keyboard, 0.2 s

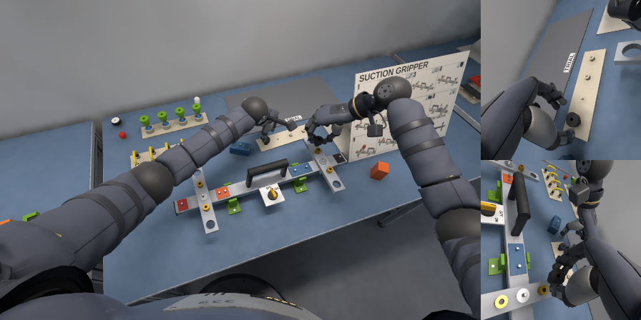R 236 542 428, 0 100 1, -94 0 35, 18, tips 15 29 124, 24 63 126, 7 61 124, -10 43 56, -22 41 51. L 95 621 517, 0 100 0, -45 0 -89, 41, tips 15 -18 125, 24 -75 126, 6 -75 126, -10 -40 66, -21 -39 59. Base. Head 6 57. Camera 689, 0 84 55, 100 0 0

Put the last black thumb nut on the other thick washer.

R> d18 f5 s22 q5 x15 L> d2 f5 x5 thumb 0 -3 -1 index 0 2 -1 middle 0 2 -1 ring 0 0 -2
